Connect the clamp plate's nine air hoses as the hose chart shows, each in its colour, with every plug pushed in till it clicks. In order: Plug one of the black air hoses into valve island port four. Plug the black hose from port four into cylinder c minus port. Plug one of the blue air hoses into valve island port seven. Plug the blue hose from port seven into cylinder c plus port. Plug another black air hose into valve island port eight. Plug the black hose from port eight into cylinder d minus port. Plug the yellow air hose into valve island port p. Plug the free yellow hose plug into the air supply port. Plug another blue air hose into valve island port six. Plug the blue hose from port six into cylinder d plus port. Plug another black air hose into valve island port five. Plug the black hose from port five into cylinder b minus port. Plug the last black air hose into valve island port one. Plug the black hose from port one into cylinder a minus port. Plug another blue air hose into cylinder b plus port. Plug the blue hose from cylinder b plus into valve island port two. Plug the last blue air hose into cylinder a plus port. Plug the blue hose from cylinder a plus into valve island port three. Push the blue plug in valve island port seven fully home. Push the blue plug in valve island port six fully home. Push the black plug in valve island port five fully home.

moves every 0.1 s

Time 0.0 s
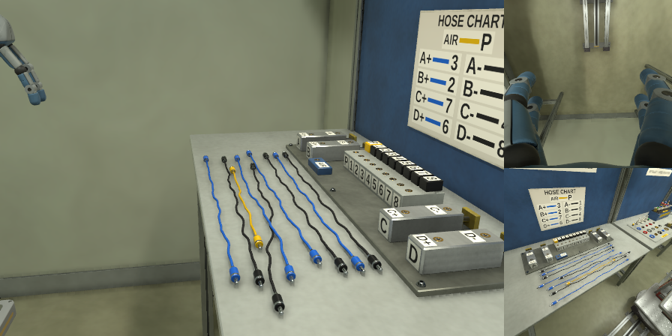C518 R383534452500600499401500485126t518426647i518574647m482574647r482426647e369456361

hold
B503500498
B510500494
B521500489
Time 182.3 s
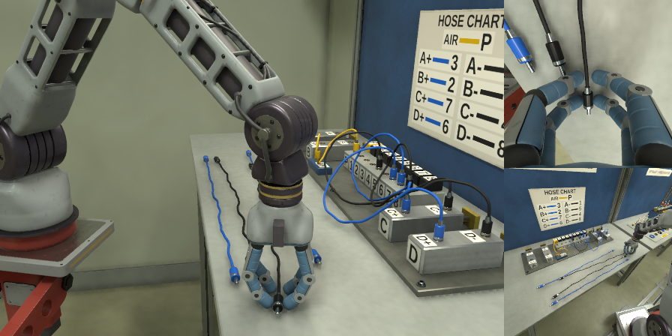C518 R508597396500600501599500489007t518489647i518512647m482514647r482485647e442479434

Rt500505500i500495500m500501500r500499500
Rt500505500i500495500
Rt500506500i500494500
Rt500506499i500493499
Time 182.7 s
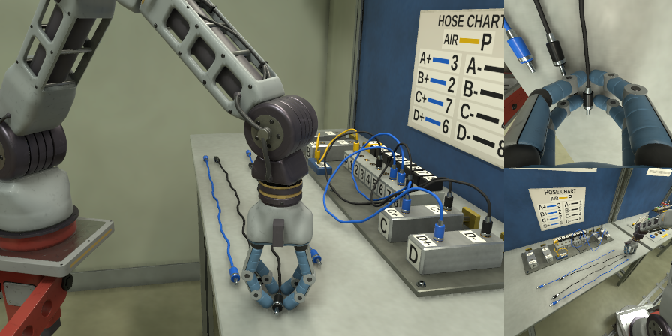C518 R508597396500600501599500489002t518492648i518509648m482515647r482485647e442479434

Rt500504498i500496498m500498499r500502499
Rt500509496i500489495m500490497r500509497
Rt500513494i500483492m500484494r500515495
Rt500515493i500479490m500482493r500517493
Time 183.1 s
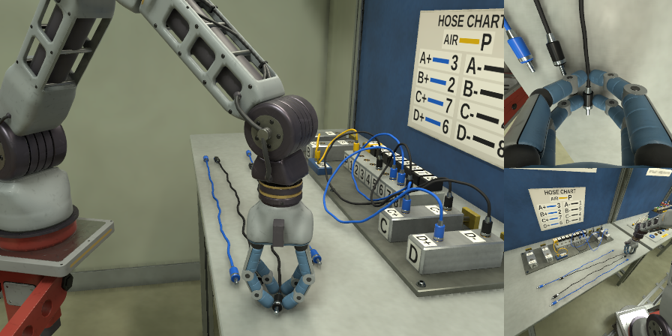C518 R508597396500600501599500489001t518492648i518509648m482513646r482486646e442479434

hold
hold
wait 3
R500493502
R501483504500501499500
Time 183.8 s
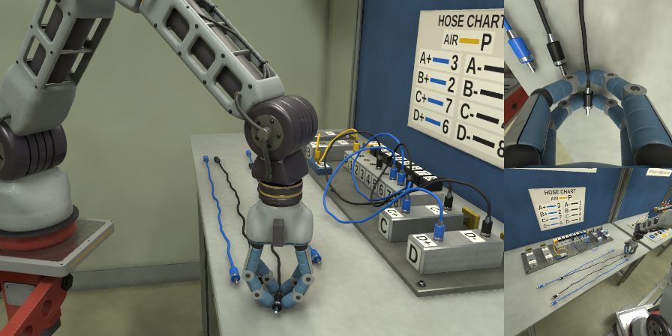C518 R508596396500600501599501489001t518492648i518509648m482512646r482487646e442479435

R501470506497504495500
R501462509494507490500
R501455520492511483500
R503455532492514478500
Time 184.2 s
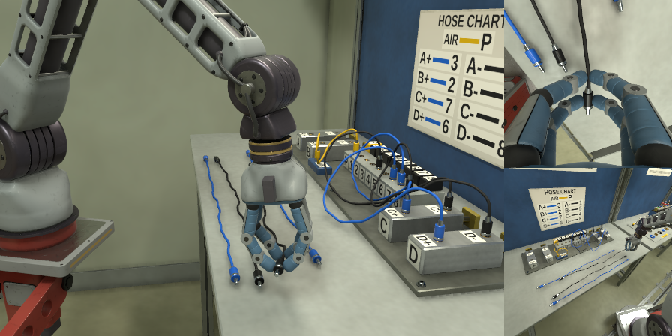C518 R509581400514599493597485480001t518492648i518509648m482512646r482487646e431469443

R505463546495515475500
R507475555498515474500
R507483561502514472500
R507488560505513472500
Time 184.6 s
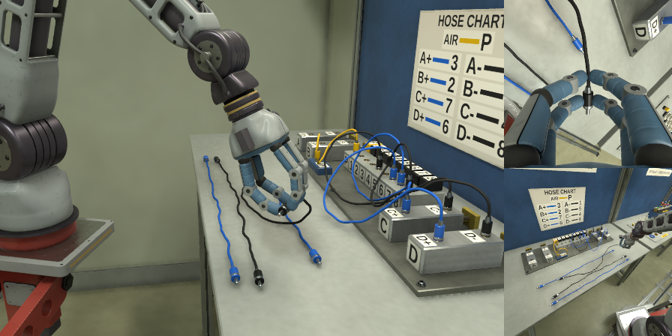C518 R513569422546587483578451462001t518492648i518509648m482512646r482487646e412459459

R505492542506509480500
R504496524505504489500
R503497515504502493500
R502499514503503494500
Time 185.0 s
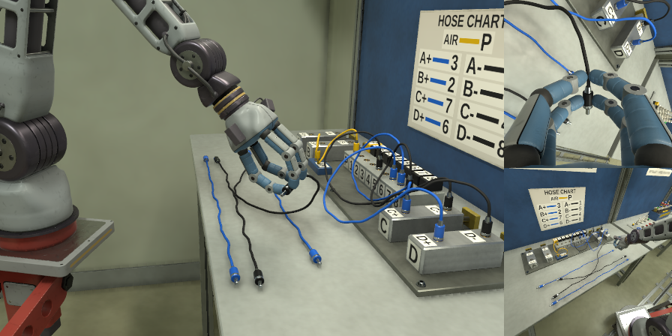C518 R515566434562576483562439452001t518492648i518509648m482512646r482487646e407457464

R502498512503503494500
R502498514504502494500
R502497515504501493500
R502497514504501493500
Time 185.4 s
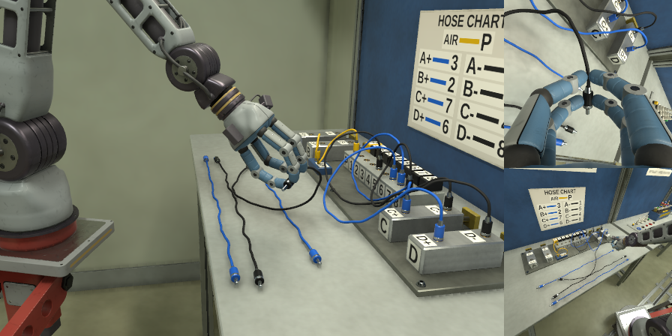C518 R515565440569571484554435446001t518492648i518509648m482512646r482487646e405456465

R502498513504501494500
R504497522507503490500
R507495540514505482500
R510496554521505477500
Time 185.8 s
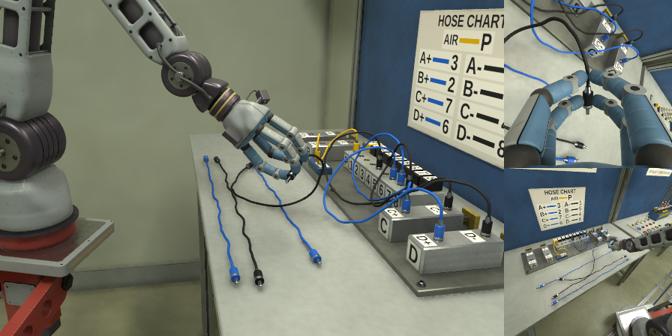C518 R518563450579561488541435437001t518492648i518509648m482512646r482487646e405456467

R513500558525503476500
R518505558528501478500
R521510558529500480500
R526514556529498482500
